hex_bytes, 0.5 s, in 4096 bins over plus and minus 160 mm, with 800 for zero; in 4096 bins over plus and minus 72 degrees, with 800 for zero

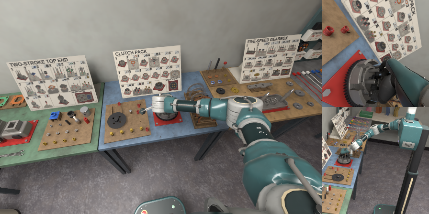R 38 662 495, 39 92 10, -18 -3 98, 11, tips 17 29 106, 17 64 108, 6 44 67, -10 42 60, -21 41 54. Base. Head -11 53. Camera 1524, 0 80 60, 100 0 0

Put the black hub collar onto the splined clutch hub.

8347F8862800800800EBF800800800800800800800800800800800800800800800800800800800800
